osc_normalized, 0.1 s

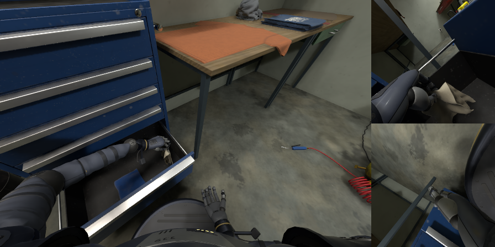R 291 -125 389, 94 21 29, 29 0 -96, 0, tips 64 96 80, 24 80 104, 4 85 111, -13 77 104, -32 99 105. L 526 130 309, 17 -30 -94, -44 83 -34, 5, tips 14 -45 122, 21 -57 126, 4 -72 125, -12 -74 122, -27 -77 109. Base. Head 0 49. Camera 128 0 1008, 66 0 -75, 0 -100 0

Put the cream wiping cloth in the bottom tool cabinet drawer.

[0.000, 0.000, 0.000, 0.000, 0.000, 0.000, 1.00, 0.000, 0.000, 0.000, 0.000, 0.000, 0.000, 0.000, 0.000, 0.000, 0.000, 0.000, 0.000, 0.000, 0.000, 0.000, -0.026, 0.030, -0.020, -0.011, -0.007, 0.000, 1.00, 0.000, 0.000, 0.000, 0.000, 0.000, 0.000, 0.000, 0.000, 0.000, 0.000, 0.000, 0.000, 0.000, 0.000, 0.000, 0.000, 0.000, 0.000, 0.000, 0.000]
